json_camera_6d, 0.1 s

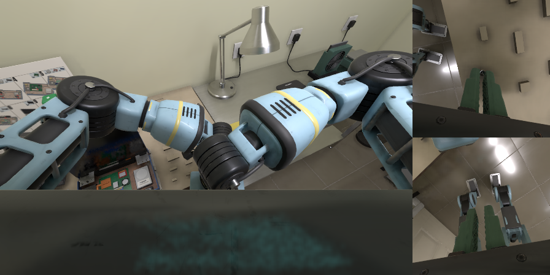R 22 161 434, 0 58 82, 100 0 0, 11. L -13 122 617, -26 57 78, -2 -81 59, 7. Base. Head 0 54. Camera 1418, 0 -58 -81
{"right": {"position": [0.022, 0.161, 0.434], "rotation": [0.000, -0.816, 0.578, 1.000, 0.001, 0.001], "gripper": 0.011}, "left": {"position": [-0.013, 0.122, 0.617], "rotation": [-0.966, -0.141, -0.218, -0.015, -0.807, 0.591], "gripper": 0.007}, "base": [0.000, 0.000, 0.000], "head": [-0.001, 0.949]}

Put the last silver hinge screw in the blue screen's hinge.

{"right": {"position": [0.022, 0.161, 0.434], "rotation": [0.000, -0.816, 0.578, 1.000, 0.001, 0.001], "gripper": 0.011}, "left": {"position": [-0.013, 0.126, 0.621], "rotation": [-0.966, -0.140, -0.216, -0.015, -0.806, 0.591], "gripper": 0.000}, "base": [0.000, 0.000, 0.000], "head": [-0.002, 0.949]}
